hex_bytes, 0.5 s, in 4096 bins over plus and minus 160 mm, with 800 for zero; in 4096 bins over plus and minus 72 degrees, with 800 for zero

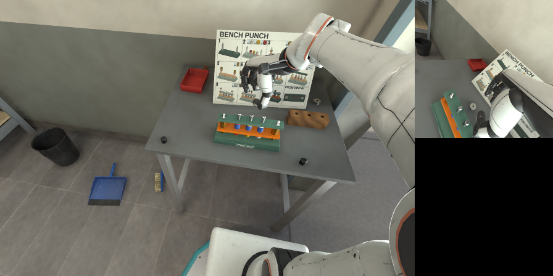R 151 433 527, -7 100 2, -35 -4 94, 27, tips 24 33 155, 23 101 156, 9 61 105, -14 57 94, -30 55 84. Base. Camera 597, 0 78 63, 100 0 0

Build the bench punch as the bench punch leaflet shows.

7BC98580A84A7C85CDCC8800800800800800800800800800800800800800800800800800800
